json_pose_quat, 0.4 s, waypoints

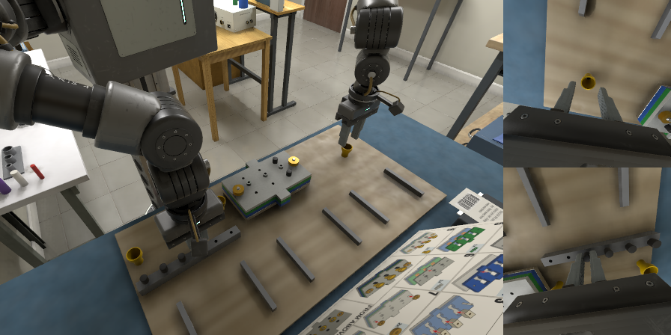R 521 -202 54, 0 0 -100, -15 -99 0, 12. L 549 291 72, 0 0 -100, -13 -99 0, 42. Camera 799 -312 554, -52 48 -71, 68 73 -1
{"right": {"position": [0.521, -0.202, 0.054], "rotation": [0.001, 0.997, -0.075, -0.001], "gripper": 0.012}, "left": {"position": [0.549, 0.291, 0.072], "rotation": [0.002, -0.998, 0.064, 0.002], "gripper": 0.042}}

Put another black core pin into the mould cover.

{"right": {"position": [0.520, -0.199, 0.082], "gripper": 0.000}}
